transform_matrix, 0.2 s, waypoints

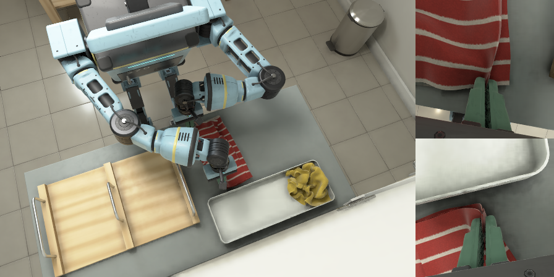R 613 111 35, 27 3 -96, 0 -100 -4, 5. L 366 71 34, 25 0 -97, 0 -100 0, 3. Base. Camera 828 -75 1205, -32 16 -94, 35 94 4
right matrix: 0.962 0.002 0.274 0.613 -0.008 -0.999 0.035 0.111 0.274 -0.036 -0.961 0.035; gripper: 0.005
left matrix: 0.969 0.004 0.246 0.366 0.004 -1.000 0.002 0.071 0.246 -0.001 -0.969 0.034; gripper: 0.003
base: 0.000 0.000 0.000

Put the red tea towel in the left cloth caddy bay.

right matrix: 0.962 0.002 0.274 0.614 -0.008 -0.999 0.035 0.112 0.274 -0.036 -0.961 0.035
left matrix: 0.970 0.004 0.244 0.374 0.003 -1.000 0.002 0.056 0.244 -0.001 -0.970 0.036; gripper: 0.004
